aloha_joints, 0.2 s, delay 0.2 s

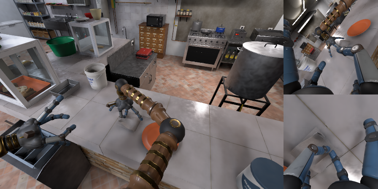R joints 63 83 -87 84 82 -92 65, 725 -511 22, 0 1 -100, 71 -70 0, 0, tips 0 -16 178, 132 0 168, 0 4 178, -132 0 168. L joints 35 72 -80 130 -132 40 -56, 579 -198 274, 33 -91 -26, -94 -34 0, 60, tips 0 40 179, 146 0 158, 0 -40 179, -146 0 158. Torso joints 434. Camera 88 -375 771, 70 -30 -65, -40 -92 -1
[0.614, 1.265, -1.398, 2.270, -2.302, 0.696, -0.985, 0.31, 0.000, 0.040, 0.179, 0.146, 0.000, 0.158, 0.000, -0.040, 0.179, -0.146, 0.000, 0.158, 1.097, 1.441, -1.511, 1.464, 1.438, -1.612, 1.139, 0.00, 0.000, -0.016, 0.178, 0.132, 0.000, 0.168, 0.000, 0.004, 0.178, -0.132, 0.000, 0.168, 0.434]

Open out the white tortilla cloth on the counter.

[0.614, 1.265, -1.398, 2.271, -2.302, 0.696, -0.985, 0.31, 0.000, 0.040, 0.179, 0.146, 0.000, 0.157, 0.000, -0.040, 0.179, -0.146, 0.000, 0.158, 1.103, 1.458, -1.488, 1.479, 1.452, -1.638, 1.146, 0.00, 0.000, -0.006, 0.172, 0.120, 0.000, 0.175, 0.000, -0.012, 0.167, -0.120, 0.000, 0.175, 0.434]
